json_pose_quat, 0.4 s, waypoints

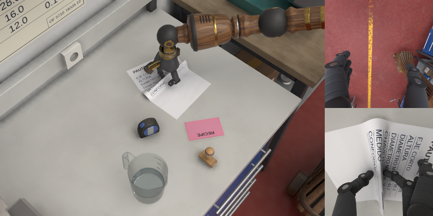R 430 -777 17, 1 1 -100, -9 -100 -1, 20, tips 0 -22 143, 23 91 138, 0 17 144, -23 91 138. L 508 688 473, 0 0 -100, 0 -100 0, 126, tips 0 76 145, 23 -74 147, 0 -74 147, -23 -74 147. Camera 1192 -163 1310, -42 -35 -84, -66 75 2
{"right": {"position": [0.430, -0.777, 0.017], "rotation": [0.007, -0.999, 0.044, -0.002], "gripper": 0.020, "thumb": [0.000, -0.022, 0.143], "index": [0.023, 0.091, 0.138], "middle": [0.000, 0.017, 0.144], "ring": [-0.023, 0.091, 0.138]}, "left": {"position": [0.508, 0.688, 0.473], "rotation": [0.000, 1.000, 0.000, 0.000], "gripper": 0.126, "thumb": [0.000, 0.076, 0.145], "index": [0.023, -0.074, 0.147], "middle": [0.000, -0.074, 0.147], "ring": [-0.023, -0.074, 0.147]}}

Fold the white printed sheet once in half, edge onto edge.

{"right": {"position": [0.430, -0.777, 0.020], "rotation": [0.006, -0.999, 0.044, -0.002], "gripper": 0.000, "thumb": [0.000, -0.010, 0.141], "index": [0.023, 0.079, 0.145], "middle": [0.000, 0.004, 0.141], "ring": [-0.023, 0.082, 0.143]}, "left": {"position": [0.509, 0.688, 0.473]}}
